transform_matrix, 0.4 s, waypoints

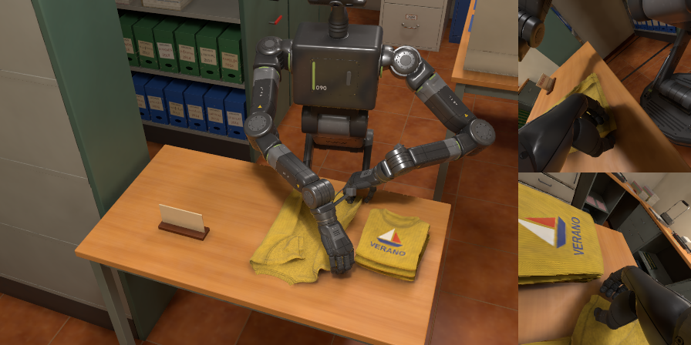R 619 92 15, -2 -2 -100, 76 65 -3, 29, tips 15 25 125, 21 69 125, 4 68 125, -13 68 122, -28 71 110. L 332 126 16, -1 -4 -100, 18 98 -4, 29, tips 15 -25 124, 21 -69 126, 4 -69 125, -12 -69 122, -28 -71 109. Base. Camera 1717 157 1260, -75 -20 -64, -22 98 -5
right matrix: -0.655 0.755 -0.025 0.619 0.756 0.655 -0.018 0.092 0.003 -0.030 -1.000 0.015; gripper: 0.029; thumb: 0.015 0.025 0.125; index: 0.021 0.069 0.125; middle: 0.004 0.068 0.125; ring: -0.013 0.068 0.122; little: -0.028 0.071 0.110
left matrix: -0.984 0.175 -0.009 0.332 0.175 0.984 -0.037 0.126 0.002 -0.038 -0.999 0.016; gripper: 0.029; thumb: 0.015 -0.025 0.124; index: 0.021 -0.069 0.126; middle: 0.004 -0.069 0.125; ring: -0.012 -0.069 0.122; little: -0.028 -0.071 0.109
base: 0.000 0.000 0.000

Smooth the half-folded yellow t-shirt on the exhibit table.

right matrix: -0.654 0.756 -0.027 0.616 0.756 0.654 -0.021 0.090 0.002 -0.034 -0.999 0.013; gripper: 0.014; thumb: 0.015 0.032 0.125; index: 0.021 0.062 0.125; middle: 0.004 0.060 0.125; ring: -0.013 0.060 0.122; little: -0.027 0.061 0.110
left matrix: -0.984 0.175 -0.012 0.332 0.176 0.984 -0.033 0.123 0.006 -0.035 -0.999 0.014; gripper: 0.015; thumb: 0.015 -0.032 0.124; index: 0.021 -0.061 0.126; middle: 0.004 -0.062 0.125; ring: -0.012 -0.061 0.122; little: -0.028 -0.062 0.109
